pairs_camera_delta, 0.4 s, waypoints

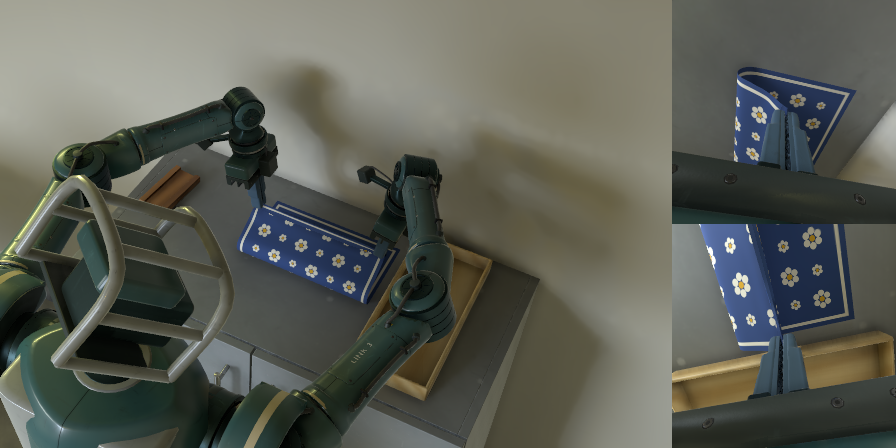R 83 45 1882, -25 62 75, 43 -62 65, 2. L -145 -46 1937, 8 74 66, 43 -63 65, 2. Base. Camera 1483, 7 -68 -73

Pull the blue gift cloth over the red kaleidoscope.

R: position x=-5 y=+48 z=+47 rotation rx=+0.3 ry=+0.5 rz=+0.0 grip=+3 | L: position x=-6 y=+48 z=+49 rotation rx=+0.5 ry=+0.0 rz=-0.1 grip=-2 | base forward=+0 left=+0 turn_left=+0.0
